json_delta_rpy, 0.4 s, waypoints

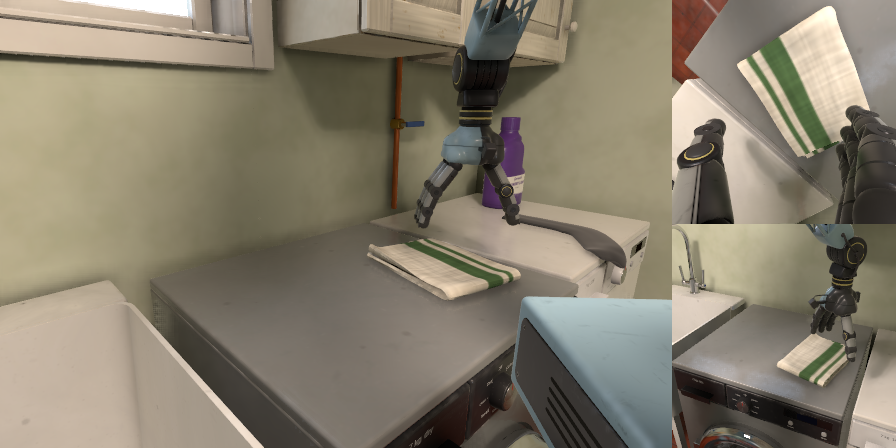R 685 144 112, 0 0 -100, 0 100 0, 152, tips 0 -92 176, 30 90 178, 0 90 178, -30 90 178. Camera -134 364 326, 96 5 -28, 5 -100 0

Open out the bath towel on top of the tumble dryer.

{"arm": {"position": {"x": 0.3, "y": 0.1, "z": -38.9}}}
